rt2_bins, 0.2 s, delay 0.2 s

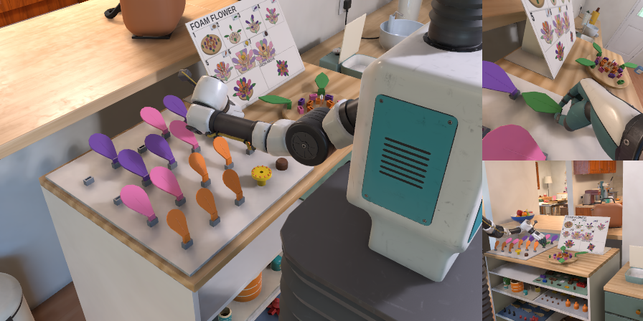R 636 -275 42, 34 0 -94, 0 -100 0, 5, tips 15 31 124, 16 58 125, 7 44 65, -9 41 57, -21 41 52. Base. Camera -157 564 774, 52 -62 -59, -77 -64 -2

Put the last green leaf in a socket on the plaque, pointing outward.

0 128 128 137 128 128 128 255 128 128 128 128 128 128 128 128 128 128 129 127 128 128 128 128 128 128
